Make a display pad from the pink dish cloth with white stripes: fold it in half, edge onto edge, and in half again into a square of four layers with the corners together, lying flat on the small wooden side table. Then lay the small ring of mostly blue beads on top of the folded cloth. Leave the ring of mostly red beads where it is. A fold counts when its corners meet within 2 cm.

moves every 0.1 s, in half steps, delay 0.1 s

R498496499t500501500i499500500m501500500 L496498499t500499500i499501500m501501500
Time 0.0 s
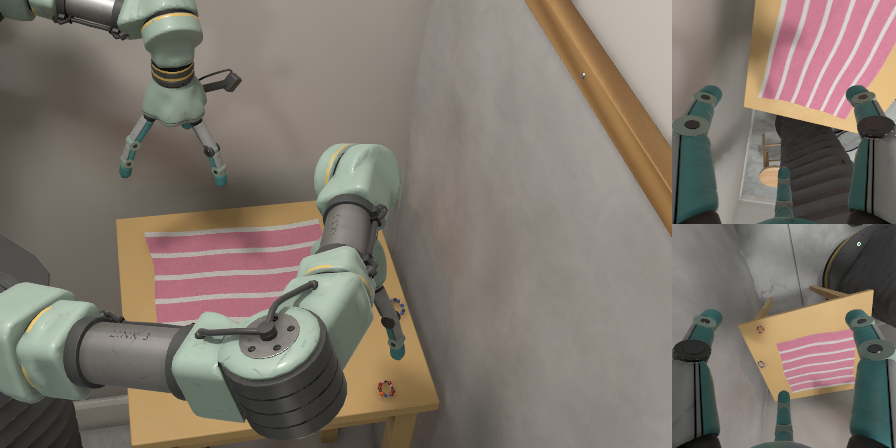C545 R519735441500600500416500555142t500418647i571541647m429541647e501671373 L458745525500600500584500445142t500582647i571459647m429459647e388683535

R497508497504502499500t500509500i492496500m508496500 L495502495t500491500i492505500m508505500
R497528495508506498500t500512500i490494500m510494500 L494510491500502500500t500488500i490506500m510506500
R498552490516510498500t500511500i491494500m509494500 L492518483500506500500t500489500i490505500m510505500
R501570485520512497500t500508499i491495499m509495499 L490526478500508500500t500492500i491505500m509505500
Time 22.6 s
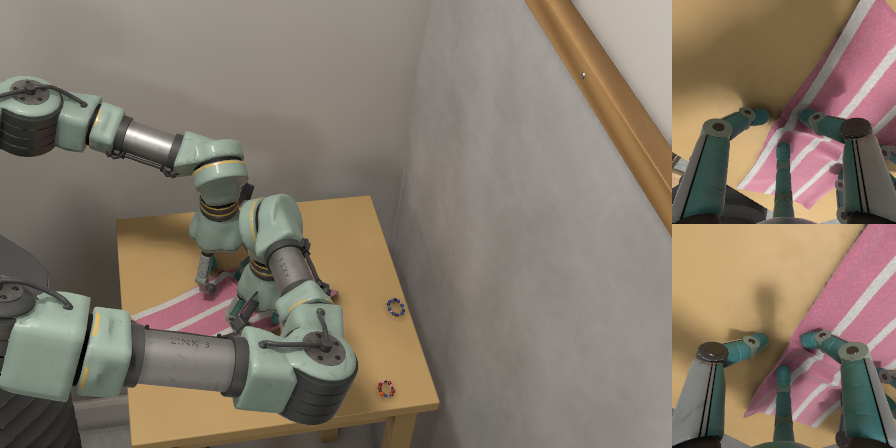C545 R495798485500600500442500582042t500472647i526515646m474514646e509731416 L475798514500600500600500509042t500528646i524486647m474484646e406722516

R493502504t500505500i496498500m504499500 L499502494t500495500i495503499m503503500
R495502505t500505500i496498500m504499500 L501504494t500496500i495503499m503503500
R495502505t500505500i496499501m504499501 L501504494t500496500i496502500m503503500
R495500505t500505500i497499501m503499501 L500502492t500496501i497502501
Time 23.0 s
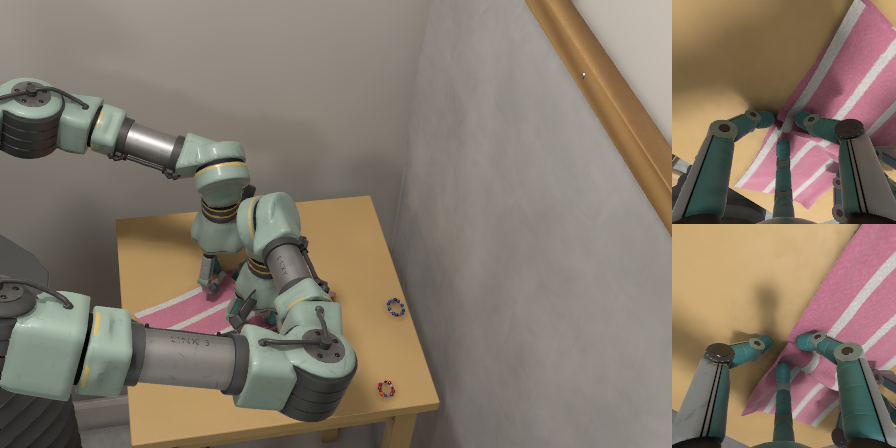C545 R494798486500600500442500582031t500478647i522511646m478512646e509732417 L476798513500600501600500509030t500523646i518489646m478486646e407722515

R495500503t500505500i497499501m503499501 L498502492t500497501i497502501m502502501
R495502503t500505500i496499500m504499500 L498504492t500496501i496502500m502502501
R495502503t500505500i496499500m504499500 Lt500496501i495503500m502502501
Rt500505500i496499500m504499500 Lt500496500i495503499m503503500
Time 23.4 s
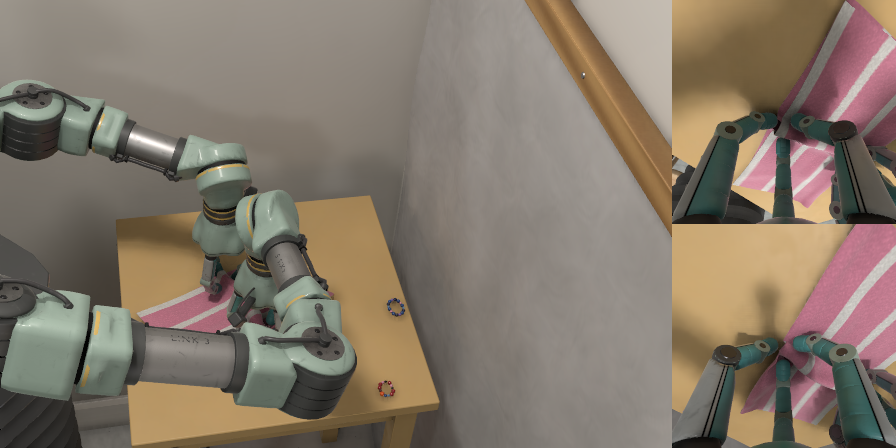C545 R494798487500600500442500582021t500484647i518509646m482509646e509732418 L476798512500600501600500509021t500517646i515492647m482488646e407722514

Rt500505500i496499501m504499501 L495504497t500495500i495503499m503503500
Rt500505500 Lt500495500i495503499m503503500
Rt500505500i496499501m504499501 Lm503502501
Rt500505500i496498500m505498500 Lt500496500i496502500
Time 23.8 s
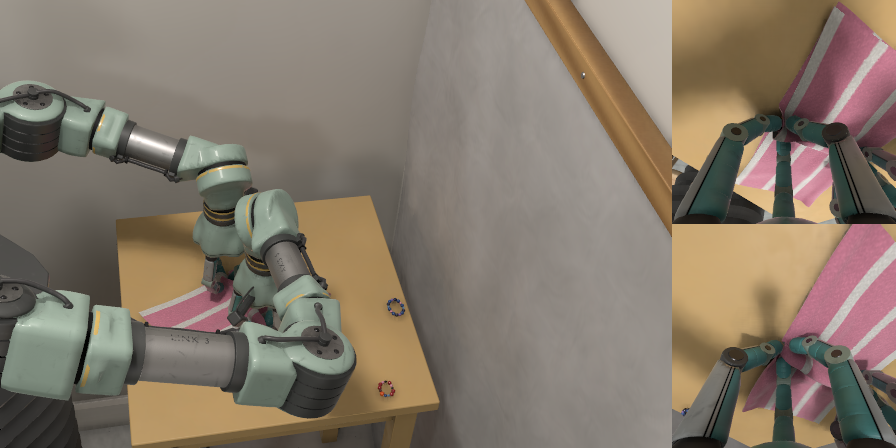C545 R494798487500600500442500582012t500490647i514508647m486508647e509732419 L476798512500600501600500509010t500511646i510494646m485491646e408722514

Rt500505500i495498500m505498500 Lt500496500i496503500m503502500
Rt500506500i495498500m505498500 Lt500496500i495503500m504503500
Rt500506500i499500500m505497500 Lt500501500i494504499
Rt500503499i498499499m502499499 Lt500501500i498502499m504503500
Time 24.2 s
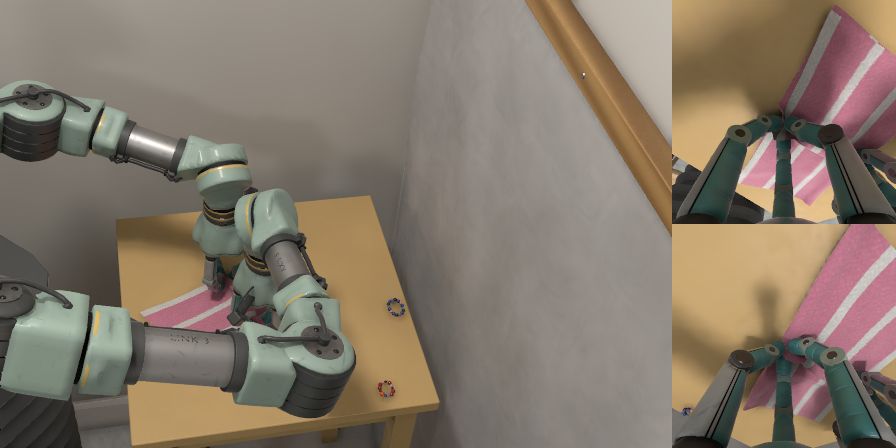C545 R494797487500600500442500582006t500493648i511507648m489506648e509732419 L476797512500600501600500509007t500509647i509494648m488492647e408722514

Rt500510495i489494495m511494495 Lm505503499
Rt500515491i482489490m518490489 Lm505503499
Rt500519489i478487486m522487486 Lt500495498i491505496m506503497
L496504501t500489494i484509490m512507492
Lt500484491i477513484m519511487
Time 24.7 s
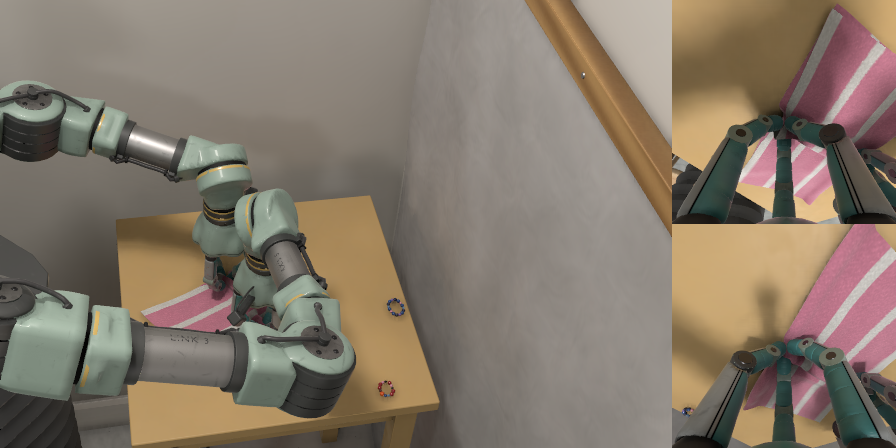C545 R494797487500600500442500582003t500494648i510506647m490506647e509732419 L476797512500600501600500509005t500510647i508495648m490494647e408722514

hold
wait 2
R498484499501500498500 L496484501501500498500
R500460500503500495500 L499460502503498495500
R508430506506500490500m521488486 L508430508504498491500
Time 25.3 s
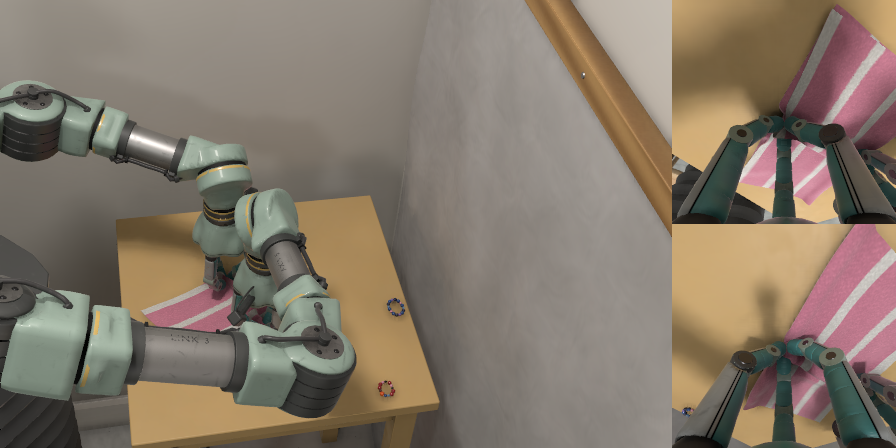C545 R494797487500600500442500582003t500494648i510506647m490506647e509731419 L476797512500600501600500509003t500509646i508496647m491495646e407722514

R518410514509500487500 L516410515507498488500
R533408525514498480500 L533408525514500480500
R550416535518498473500 L548416536519500475500
R560424545522500470500 L560424543522500470500
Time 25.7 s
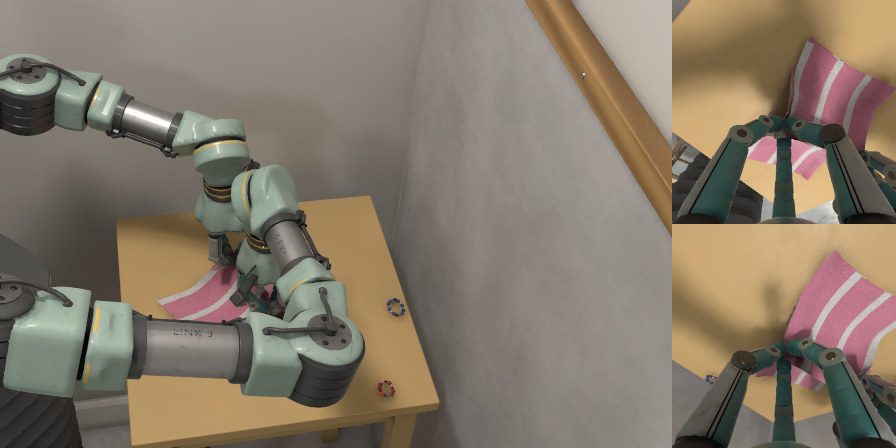C545 R497784490508600506442500581003t500495648i510506647m490506647e511724418 L480784515507600506599492510003t500509646i507496647m491495646e406713519

R568428549521500468500 L568428549521500468500
R568428551522500470500 L568430549521500468500
R565432548520500471500 L565432548522500470500
R553440541519500475500 L553442539519500475500
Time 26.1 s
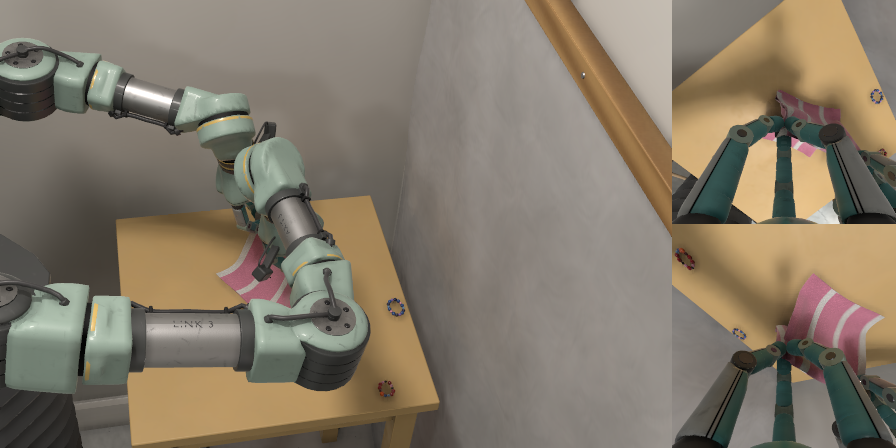C545 R510771498526595518442500581003t500495648i510506647m490506647e512718420 L493771524526595518596473507003t500509646i507496647m491495646e407707518

R540454529514500480500 L540454529514500480500
R523472517509500487500 L521472518
hold
L498496500501500498500
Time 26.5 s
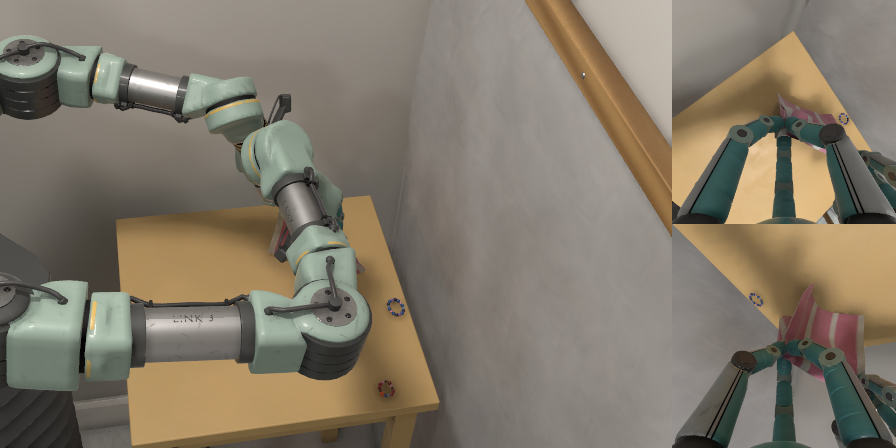C545 R519762505538589527442500581003t500495648i510506647m490506647e512715421 L502762530537589527592460505003t500509646i507496647m491495646e409704516

hold
hold
hold
hold
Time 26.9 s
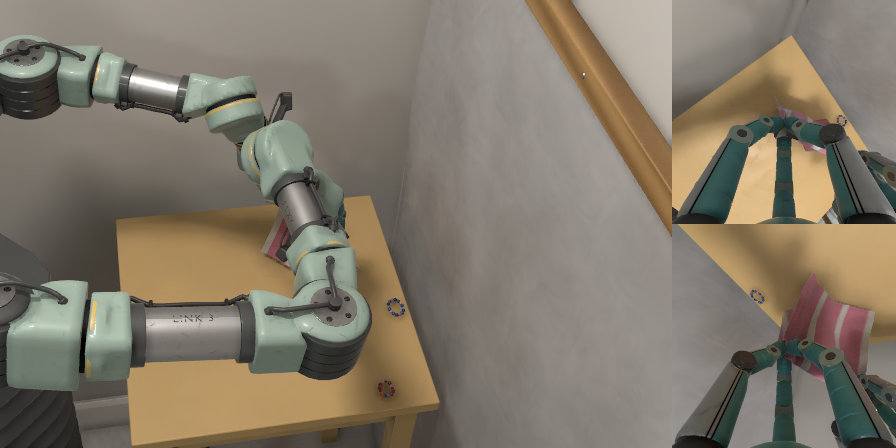C545 R519762505538588527442500581003t500495648i510506647m490506647e512715421 L502762530538588527591460504003t500509646i507496647m491495646e409704516

hold
L494496499
hold
hold
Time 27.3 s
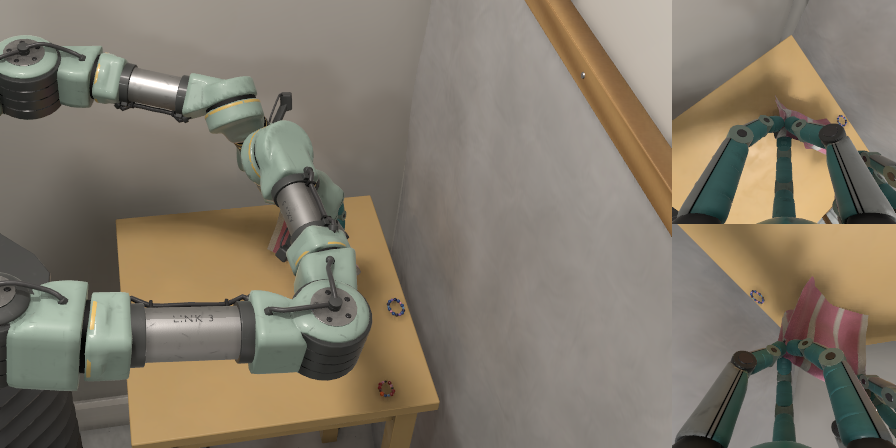C545 R519762505538588527442500581003t500495648i510506647m490506647e512715421 L502762530538589527591460504003t500509646i507496647m491495646e409704516

hold
hold
hold
hold
